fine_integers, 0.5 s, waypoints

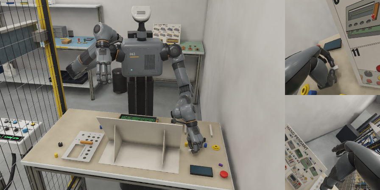R 571 -206 448, 0 0 -100, 100 0 0, 96, tips 17 -13 122, 29 106 123, 6 107 125, -18 107 121. L 645 233 23, 0 0 -100, -96 -29 0, 0, tips 17 -34 107, 25 -55 109, 6 -45 64, -13 -42 57. Camera 1590 -120 863, -89 7 -45, 8 100 0
57057,-20573,44839,-22216,-22205,7,9600,1684,-1260,12197,2906,10595,12350,560,10687,12460,-1797,10678,12109,64528,23339,2312,25252,-18686,-5,0,1741,-3369,10720,2461,-5457,10899,560,-4483,6363,-1349,-4214,5657

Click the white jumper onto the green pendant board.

57030,-20576,44816,-22220,-22199,5,9600,1683,-1259,12197,2905,10594,12350,560,10686,12460,-1797,10676,12109,62575,22160,6578,25094,-18904,24,0,1837,-3729,10554,2467,-5049,10647,560,-4489,6360,-1339,-4218,5648
